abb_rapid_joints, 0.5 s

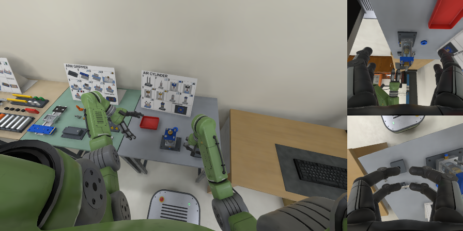R joints -23 -22 48 93 104 165 53, 382 -69 150, 0 0 -100, 26 96 0, 15, tips 18 -16 130, 18 15 130, -18 16 131, -18 -16 131. L joints 34 -12 78 32 142 165 -96, 449 281 201, 0 -65 -76, 100 0 0, 126, tips 18 74 147, 18 -74 147, -18 -74 147, -18 74 147. Torso joints 814. Base. Camera 105 12 831, 58 8 -81, 14 -99 0
T_ROB_R: MoveAbsJ [-23.3,-22.4,47.8,93.1,104.4,165.0,53.1], vmax, fine, tool0;
T_ROB_R: g_MoveTo 14.7;
T_ROB_R: Set_thumb [18.4,-15.5,130.3];
T_ROB_R: Set_index [18.4,15.1,130.4];
T_ROB_R: Set_middle [-18.4,15.9,130.8];
T_ROB_R: Set_ring [-18.4,-16.0,130.9];
T_ROB_L: MoveAbsJ [33.5,-11.6,78.4,32.3,142.2,165.1,-96.5], vmax, fine, tool0;
T_ROB_L: g_MoveTo 126.1;
T_ROB_L: Set_thumb [18.4,74.0,146.6];
T_ROB_L: Set_index [18.4,-74.1,146.5];
T_ROB_L: Set_middle [-18.4,-74.1,146.5];
T_ROB_L: Set_ring [-18.4,74.1,146.5];
Set_torso [814.0];
Set_base [0.0,0.0,0.0];

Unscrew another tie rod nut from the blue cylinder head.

T_ROB_R: MoveAbsJ [-34.5,-24.1,64.9,77.9,104.4,165.4,78.1], vmax, fine, tool0;
T_ROB_R: Set_thumb [18.4,-14.7,130.4];
T_ROB_R: Set_index [18.4,14.4,130.4];
T_ROB_R: Set_middle [-18.4,16.1,130.1];
T_ROB_R: Set_ring [-18.4,-16.4,130.2];
T_ROB_L: MoveAbsJ [33.5,-11.5,78.2,32.3,142.2,165.0,-96.4], vmax, fine, tool0;
Set_base [0.0,0.1,0.0];
